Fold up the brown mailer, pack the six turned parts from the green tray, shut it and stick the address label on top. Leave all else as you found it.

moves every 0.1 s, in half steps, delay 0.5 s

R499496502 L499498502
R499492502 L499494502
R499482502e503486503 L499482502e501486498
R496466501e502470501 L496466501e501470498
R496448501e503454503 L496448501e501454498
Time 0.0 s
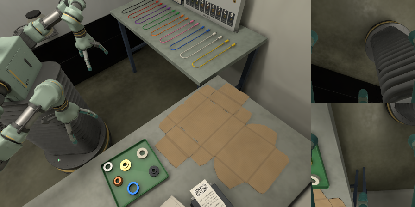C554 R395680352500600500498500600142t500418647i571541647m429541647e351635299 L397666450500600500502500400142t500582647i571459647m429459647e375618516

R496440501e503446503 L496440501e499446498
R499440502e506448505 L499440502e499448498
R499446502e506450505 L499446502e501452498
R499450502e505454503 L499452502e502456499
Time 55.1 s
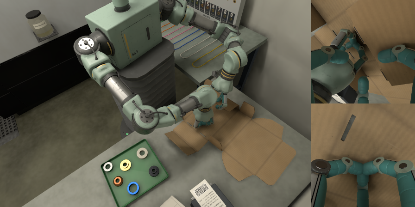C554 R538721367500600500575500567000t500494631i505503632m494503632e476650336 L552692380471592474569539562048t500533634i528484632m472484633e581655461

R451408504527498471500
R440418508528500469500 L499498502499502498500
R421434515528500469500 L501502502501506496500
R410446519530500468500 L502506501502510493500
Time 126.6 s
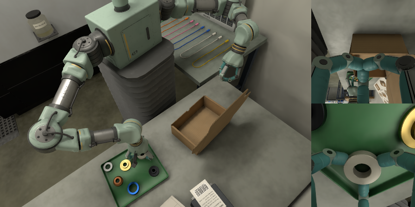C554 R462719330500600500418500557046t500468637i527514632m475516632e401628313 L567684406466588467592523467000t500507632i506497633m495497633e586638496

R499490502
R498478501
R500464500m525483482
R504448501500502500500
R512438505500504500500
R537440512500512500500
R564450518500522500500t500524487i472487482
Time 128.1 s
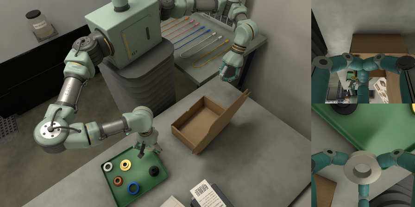C554 R479703335499600500431499573046t500468637i527515632m474516632e420623310 L567684406466588467592523467000t500507632i506497633m495497633e586638496

R609474530499536498500t500525486i472487483m525482483
R603474530500534500500
R583478525500528500500
R558484518499522498500
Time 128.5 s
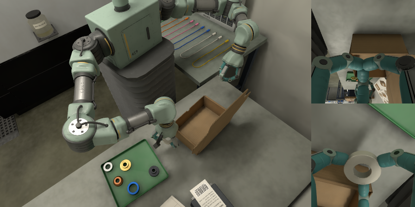C554 R497699340499600500448499585046t500468637i527515632m474516632e435623312 L567684406466588467592523467000t500507632i506497633m495497633e586638496

R530490508499512498500
hold
R500496500
hold
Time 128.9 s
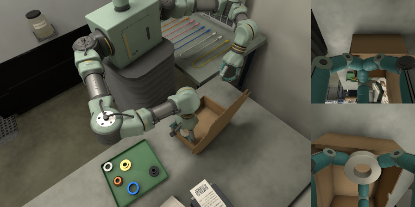C554 R518694345500600500469499595046t500469637i526515633m474516633e455623317 L567684406466588467592523467000t500507632i506497633m495497633e586638496

hold
R496518499
R494542500
R493572498
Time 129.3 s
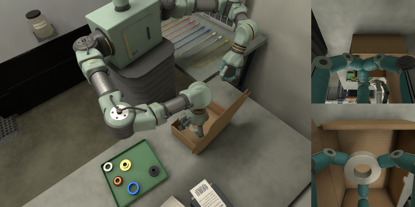C554 R526692348500600500479499598046t500469637i526516633m473516633e462623320 L567684407466588467592523467000t500507632i506497633m495497633e586638496

R495586497498500499500
R496588499
R496580501
R496562501
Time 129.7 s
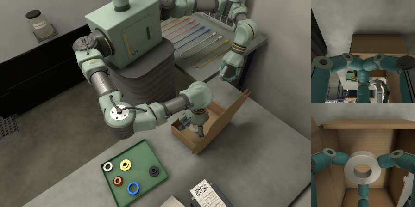C554 R526694348500600500479500598046t500469637i526516633m473516633e462625320 L567684407466588467592523467000t500507632i506497633m495497633e586638496

R498546501
R498532501t500525485i474485483m527483482
R498522501
hold
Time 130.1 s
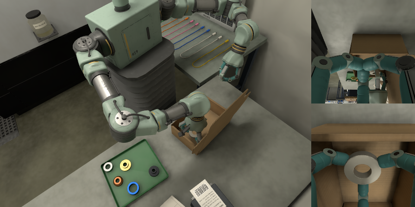C554 R526708347500600500479500598045t500469637i526516633m473516633e462632322 L567684406466588467592523467000t500507632i506497633m495497633e586638496

hold
hold
R496496501t500519491i479488489m521486488
R496492501t500507497i492495497m508495497
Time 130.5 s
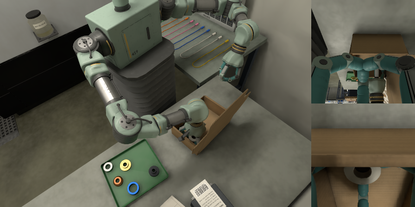C554 R526718347500600499479501598045t500469637i526516633m473516633e462639323 L567684407466588467592523467000t500507632i506497633m495497633e586638496

R498488499t500499500i500500501m500500501
R498484499t500498499i501501500m499501500
R498478501t500497499i502501500m498501500
R496470501t500497500i503502502m497502502
R498448501t500493504i507504508m493504508
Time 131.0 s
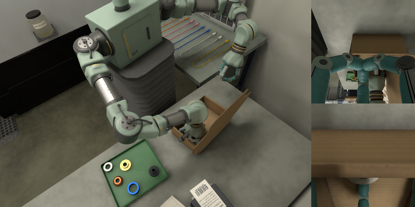C554 R526719347500600499479501598046t500469637i526516633m474516633e462640324 L567684407466588467592523467000t500507632i506497633m495497633e586638496

R496424501t500495504i505502506m495502506
R496400499t500498503i502501503m498500503
R489390499500502500500t500501500i499499499
R468406491502512501500t500502499i499499499
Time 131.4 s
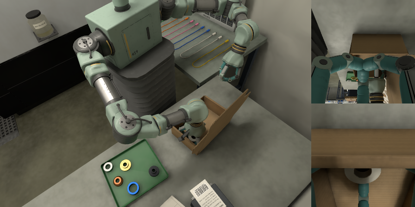C554 R526716347500600499479501598052t500465636i529517634m471518635e462638323 L567684406466588467592523467000t500507632i506497633m495497633e586638496

R442434482502522501500m501499499
R412470470501532502500
R392492461500538500500
R381504458500542500500
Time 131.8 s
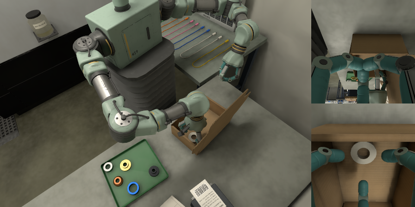C554 R525703347500600499479501598062t500461640i533520640m466520640e462631321 L567684406466588467592523467000t500507632i506497633m495497633e586638496

R379508459500544500500
R379508459500546500500
R379508459500546500500
R379508459500544500500
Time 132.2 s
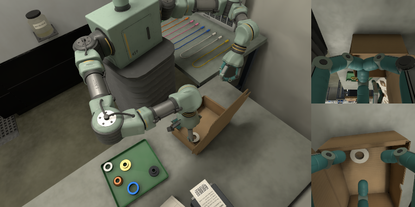C554 R512692342500600499496501600059t500462639i533519639m467519639e448623315 L567684406466588467592523467000t500507632i506497633m495497633e586638496

R379510459501544502500e372500505
R381508458501544502500
R379508459501544502500
R379508459500544500500
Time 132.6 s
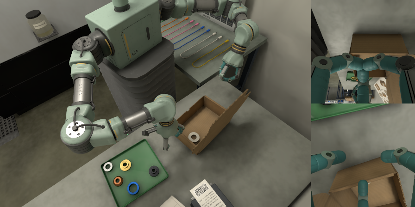C554 R493694336501600499521500598059t500463639i533519639m467519639e431625311 L567684406466588467592523467000t500507632i506497633m495497633e586638496

R379508459500544500500
R384508460500544500500
R388508463500542500500
R407506469500534500500
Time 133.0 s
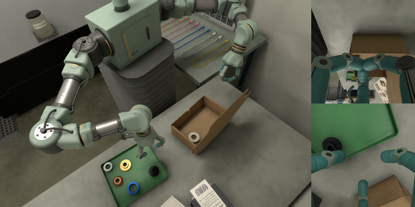C554 R471696328500600500548500588059t500463639i533519639m467519639e406626312 L567684406466588467592523467000t500507632i506497633m495497633e586638496

R433502478500526500500
R466500489
hold
R498498501
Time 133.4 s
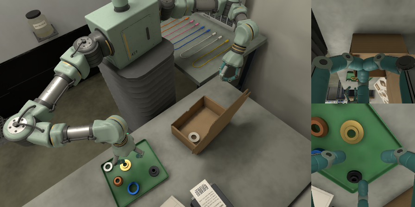C554 R450697320500600500570500571059t500463639i533519639m467519639e383625319 L567684406466588467592523467000t500507632i506497633m495497633e586638496

hold
hold
R505510503t500498502i502501502m498501502
R512526505
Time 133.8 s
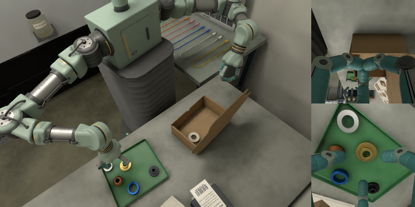C554 R438698316501600500580499560059t500463639i533519639m467519639e370623326 L567684406466588467592523467000t500507632i506497633m495497633e586638496

R523548506t500498502
R527560507499502502500i500500501
R523560506
R514552504e531518484
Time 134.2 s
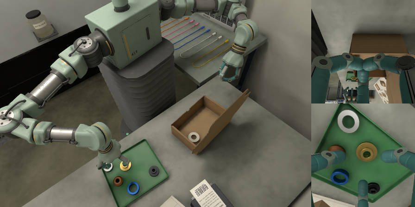C554 R439699316500600500580500560060t500462639i533519640m467519640e370624326 L567684406466588467592523467000t500507632i506497633m495497633e586638496

R505542503
R502536501
R499530502
R499522502
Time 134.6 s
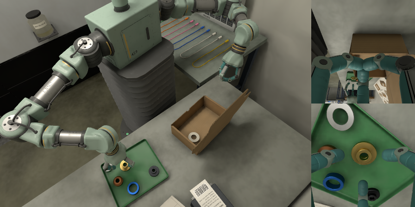C554 R443709317499600500580501560064t500460641i535520642m465520641e377628322 L567684406466588467592523467000t500507632i506497633m495497633e586638496

hold
hold
hold
R498508501t500503498i496498495m505498495
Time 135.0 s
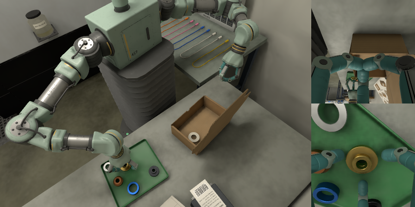C554 R444716317499600500580501560064t500460641i534520642m465520641e379630321 L567684406466588467592523467000t500507632i506497633m495497633e586638496

R498514501t500506493i495498494m505498494
R499514502i495497494m505498494
Rt500504496i496498495m504498495
Rt500501501i496498497m504498497
Rt500497505i501500500m504498498
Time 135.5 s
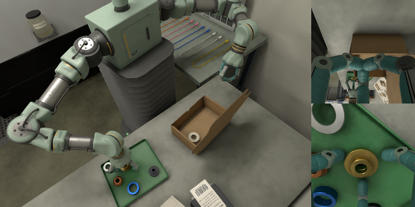C554 R444718317499600500580501560063t500460641i534520641m465519641e379631321 L567684406466588467592523467000t500507632i506497633m495497633e586638496

Rt500499505i499499500m501500500
Rt500510500i488493495m511493495
Rt500511498i487492493m511493494
Rt500507499i490494495m509495496
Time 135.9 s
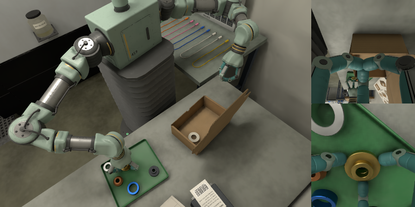C554 R444719317499600499580502560051t500465635i528517634m472516633e380632321 L567684406466588467592523467000t500507632i506497633m495497633e586638496

Rt500506496i493496497m507496497
Rt500507496i492496497m508496497
hold
hold
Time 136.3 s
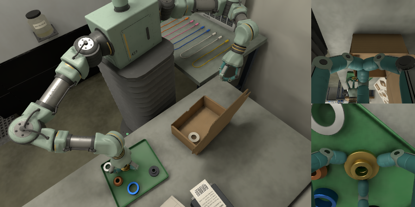C554 R444719317499600499580502560047t500465637i526515633m474515632e380632321 L567684406466588467592523467000t500507632i506497633m495497633e586638496

R498500501
R499494502t500509496i491496496m510496496
R499480502500500500500
R501464502t500510496i489495495m511495495
R507444504i489493495m512493494
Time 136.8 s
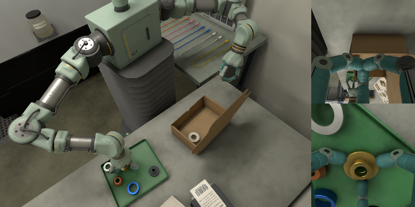C554 R444719317499600499580501560047t500465636i526514632m474514632e380632321 L567684406466588467592523467000t500507632i506497633m495497633e586638496

R517436509500498500500t500509497i488492494m513493493
R543442525500494500500t500510497i487492493m514492492
R571456535500492500500
R597468546500490500500t500511496i486491492m516492491
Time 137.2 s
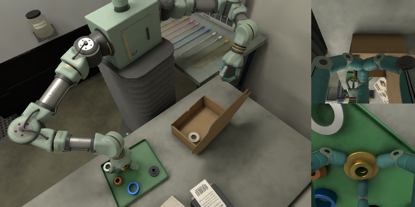C554 R444718317499600500580501560046t500466635i526515632m475515632e379631321 L567684406466588467592523467000t500507632i506497633m495497633e586638496

R609478551500490500500t500512495i485491491m516491490e616512461
R614480553500488500500e625508465
R612482554500488500500t500513495i484490490m518491489e629506472
R610480555500488500500i483489489m519490488
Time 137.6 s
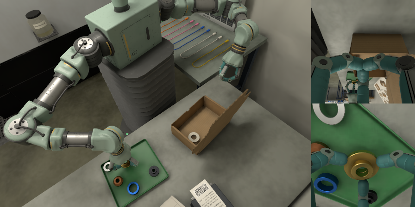C554 R447709318500600500579501561046t500466635i525515633m475515633e380628320 L567683406466588467592523467000t500507632i506497633m495497633e586638496

R610482555500490500500
R612480554499490498500t500514494i482488488m520490487
R612480554499488498500
R612480554500488500500t500515494i480488487m521489486
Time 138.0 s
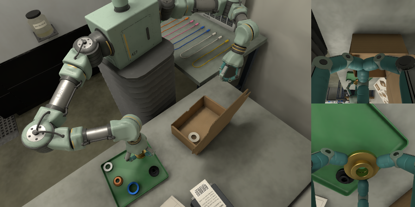C554 R468704328499600500575501567046t500467635i525516633m474515633e404631313 L567684406466588467592523467000t500507632i506497633m495497633e586638496

R612482554500488500500t500516494i480487486m522489485
R612482554500490500500
R612482554501490498500t500517493i479486485m523488484
R610480555501488498500i478486484m524488483
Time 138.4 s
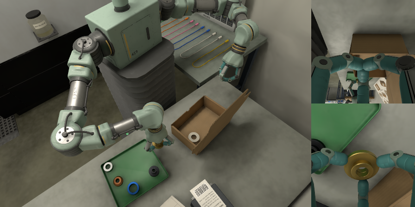C554 R489701338499600499570501572045t500467635i525516633m475515633e428632312 L567684406466588467592523467000t500507632i506497633m495497633e586638496

R610480553499488498500
R610480553499488498500t500518492i477485483m525487481
R610482553499488498500
R609482551499490498500t500519491i476485481m526486480
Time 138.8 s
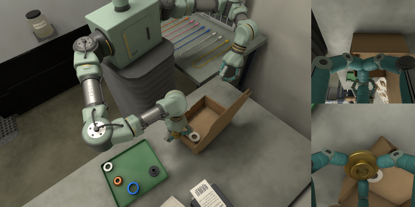C554 R507699346499600499565501576045t500467635i525516633m475515633e446632315 L567684406466588467592523467000t500507632i506497633m495497633e586638496

R604482548499490498500
R583484540500492500500t500520491i475484480m527486479
R559486530499494498500t500521491i474483480m528486478
R530490516499496498500t500521490i474483479m529485477
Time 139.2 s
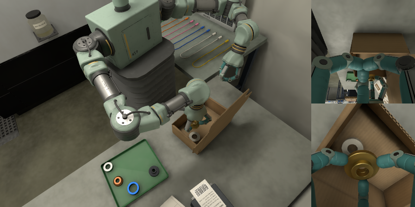C554 R531696357499600500559501581045t500467635i525516633m475515633e471630327 L567684407466588467592523467000t500507632i506497633m495497633e586638496

Rt500522490i473483478m529485476
R498496501
Ri472482477m530485475
hold
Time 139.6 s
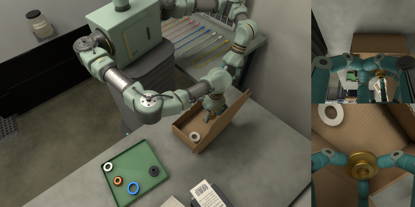C554 R549693366499600500554501584045t500467635i525516633m475515633e486628338 L567684407466588467592523467000t500507632i506497633m495497633e586638496

R498500501
R498516501
R500538500
R499566498
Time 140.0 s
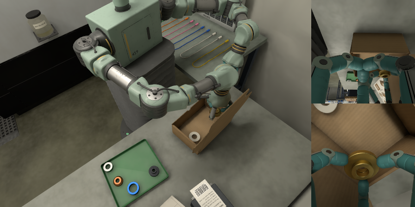C554 R552693367500600500552501585045t500468635i525516633m475515633e487627340 L567684406466588467592523467000t500507632i506497633m495497633e586638496

R501582498
R498586499
R498578501
R496560501
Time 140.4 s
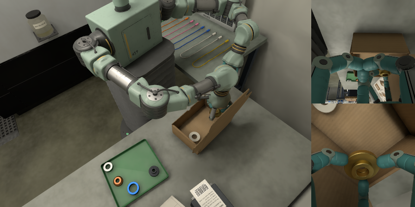C554 R552696367500600500552501585045t500468635i525516633m475515632e487630340 L567684407466588467592523467000t500507632i506497633m495497633e586638496

R496544501
R496530501
R498520501
R498510501i472482476m530485474
